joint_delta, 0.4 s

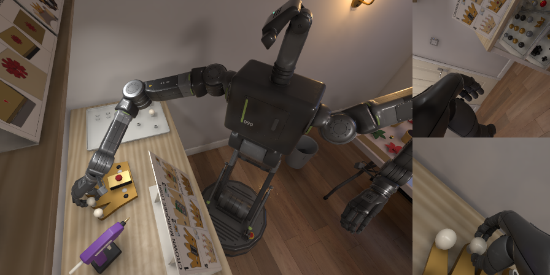R joints 61 59 -80 75 44 -51 67, 552 -469 58, 1 0 -100, 85 -53 0, 27, tips 14 25 124, 24 66 126, 6 67 125, -10 43 56, -22 42 51. L joints 39 138 -114 139 57 26 -30, 113 434 163, 36 27 -89, -77 63 -11, 60, tips 15 -9 124, 21 -84 125, 4 -84 125, -12 -85 122, -27 -84 111. Torso joints 376. Base. Camera 632 90 896, -58 -31 -75, -53 85 5

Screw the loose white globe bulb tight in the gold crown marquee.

R555502415500519518531485t507514496i498492498m500494498r500499500l501500501 L500499500499500500500500t500500500i500500500m500500500r500499500l499497498 B500500500
